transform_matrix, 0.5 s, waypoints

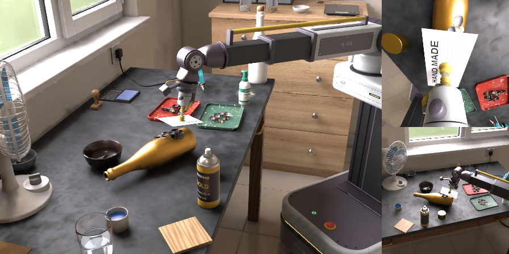R 845 -15 117, 23 6 -97, 55 -83 8, 0. Camera 1363 1081 716, -40 -80 -46, -89 46 -3
matrix: 0.806 0.546 0.231 0.845 0.548 -0.834 0.058 -0.015 0.224 0.080 -0.971 0.117; gripper: 0.000

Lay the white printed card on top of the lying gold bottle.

matrix: 0.805 0.546 0.231 0.844 0.549 -0.834 0.058 -0.017 0.224 0.080 -0.971 0.108
